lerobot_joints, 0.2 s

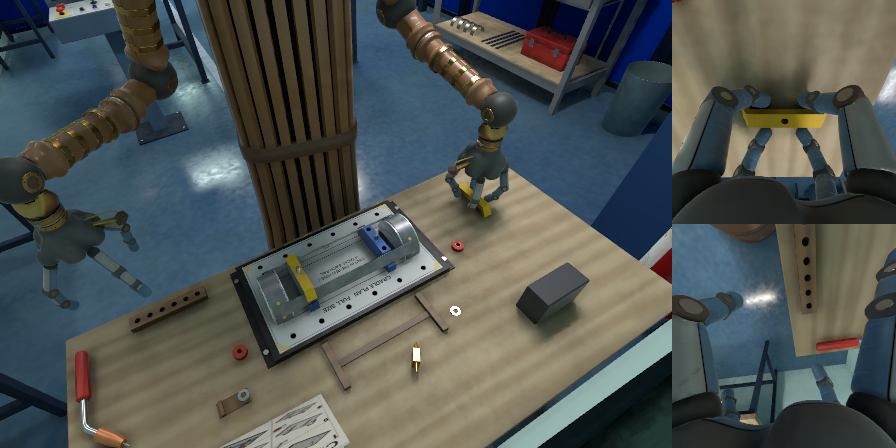R joints -21 -26 52 116 21 -99 15, 299 -520 151, 0 0 -100, 76 -64 0, 149, tips 0 -84 179, 144 0 159, 0 85 179, -146 0 158. L joints -15 -39 34 109 21 -76 41, 209 463 33, 0 0 -100, -51 -86 0, 63, tips 0 41 179, 40 1 179, 0 -41 179, -41 0 179. Torso joints 694. Base. Camera 885 -69 813, -65 11 -75, 23 97 -6
{"right_j1.pos": -20.6, "right_j2.pos": -26.1, "right_j3.pos": 51.8, "right_j4.pos": 116.2, "right_j5.pos": 20.6, "right_j6.pos": -98.6, "right_j7.pos": 15.2, "right_grip.pos": 76, "right_thumb_x.pos": 0.0, "right_thumb_y.pos": -84.4, "right_thumb_z.pos": 179.0, "right_index_x.pos": 144.1, "right_index_y.pos": -0.1, "right_index_z.pos": 159.3, "right_middle_x.pos": -0.2, "right_middle_y.pos": 84.6, "right_middle_z.pos": 179.2, "right_ring_x.pos": -145.6, "right_ring_y.pos": 0.1, "right_ring_z.pos": 157.6, "left_j1.pos": -14.6, "left_j2.pos": -38.6, "left_j3.pos": 33.9, "left_j4.pos": 109.0, "left_j5.pos": 21.3, "left_j6.pos": -76.5, "left_j7.pos": 41.2, "left_grip.pos": 32, "left_thumb_x.pos": 0.0, "left_thumb_y.pos": 41.1, "left_thumb_z.pos": 178.9, "left_index_x.pos": 40.4, "left_index_y.pos": 0.5, "left_index_z.pos": 178.6, "left_middle_x.pos": 0.1, "left_middle_y.pos": -41.3, "left_middle_z.pos": 178.9, "left_ring_x.pos": -41.1, "left_ring_y.pos": -0.1, "left_ring_z.pos": 178.8, "t1.pos": 694.1, "forward.pos": 0.0, "left.pos": 0.0, "turn_left.pos": 0.0}

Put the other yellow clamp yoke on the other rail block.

{"right_j1.pos": -20.6, "right_j2.pos": -26.1, "right_j3.pos": 51.8, "right_j4.pos": 116.2, "right_j5.pos": 20.6, "right_j6.pos": -98.6, "right_j7.pos": 15.2, "right_grip.pos": 77, "right_thumb_x.pos": 0.0, "right_thumb_y.pos": -84.0, "right_thumb_z.pos": 179.0, "right_index_x.pos": 146.6, "right_index_y.pos": -0.1, "right_index_z.pos": 157.2, "right_middle_x.pos": -0.2, "right_middle_y.pos": 85.0, "right_middle_z.pos": 179.2, "right_ring_x.pos": -144.9, "right_ring_y.pos": 0.1, "right_ring_z.pos": 158.4, "left_j1.pos": -14.6, "left_j2.pos": -38.6, "left_j3.pos": 33.9, "left_j4.pos": 108.9, "left_j5.pos": 21.3, "left_j6.pos": -76.4, "left_j7.pos": 41.2, "left_grip.pos": 27, "left_thumb_x.pos": 0.0, "left_thumb_y.pos": 35.9, "left_thumb_z.pos": 178.9, "left_index_x.pos": 36.3, "left_index_y.pos": -0.1, "left_index_z.pos": 178.6, "left_middle_x.pos": 0.1, "left_middle_y.pos": -36.1, "left_middle_z.pos": 178.9, "left_ring_x.pos": -36.0, "left_ring_y.pos": -0.1, "left_ring_z.pos": 178.8, "t1.pos": 694.1, "forward.pos": 0.0, "left.pos": 0.0, "turn_left.pos": 0.0}
